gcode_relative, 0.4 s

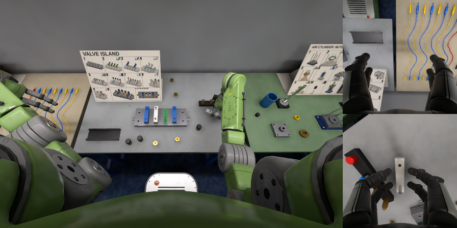R 489 -259 52, 0 0 -100, -91 41 0, 34, tips 18 -25 147, 18 25 147, -18 25 147, -18 -25 146. L 401 576 252, 0 0 -100, 0 100 0, 126, tips 18 74 147, 18 -74 147, -18 -74 147, -18 74 147. Base. Head 0 62. Camera 97 2 765, 47 0 -88, 0 -100 0

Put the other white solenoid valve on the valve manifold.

T1 G91 G1 X0.1 Y-1.1 Z-21.0 A0.0 B0.0 C0.0 S34.0
